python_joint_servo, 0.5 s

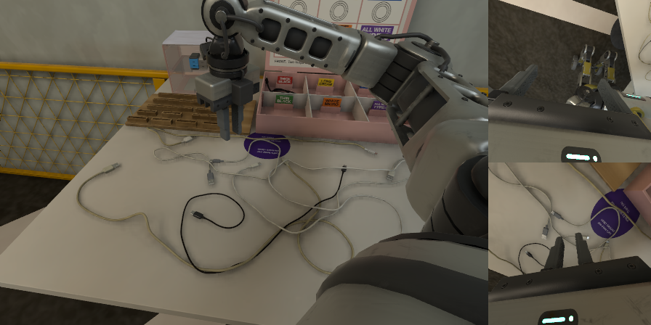R joints 83 60 -68 105 -90 106 40, 427 -288 91, 1 0 -100, 8 -100 0, 22. L joints 19 147 14 91 152 -116 14, 234 330 412, 0 0 -100, 0 -100 0, 110. Torso joints 232. Base. Head -40 42. Camera 104 -53 361, 57 -48 -67, -64 -77 0
right.servo_j([1.440, 1.042, -1.190, 1.840, -1.572, 1.844, 0.706])
right.gripper.move(0.022)
left.servo_j([0.332, 2.561, 0.252, 1.582, 2.657, -2.018, 0.244])
left.gripper.move(0.110)
torso.move(0.232)
base.move(0.000, 0.000, 0.000)
head.move(-0.696, 0.733)

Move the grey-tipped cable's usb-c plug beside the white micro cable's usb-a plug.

right.servo_j([1.386, 1.005, -1.205, 1.804, -1.623, 1.791, 0.006])
left.servo_j([0.332, 2.560, 0.252, 1.583, 2.656, -2.018, 0.244])
